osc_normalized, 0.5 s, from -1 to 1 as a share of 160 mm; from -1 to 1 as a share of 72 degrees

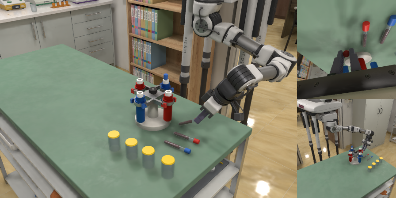R 636 181 63, 0 -52 -85, 100 0 0, 16. Base. Camera 1400 505 608, -71 -50 -50, -58 81 0

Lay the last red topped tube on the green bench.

[-0.001, 0.141, -0.251, -0.004, -0.001, -0.001, 0.43, 0.000, 0.000, 0.000]
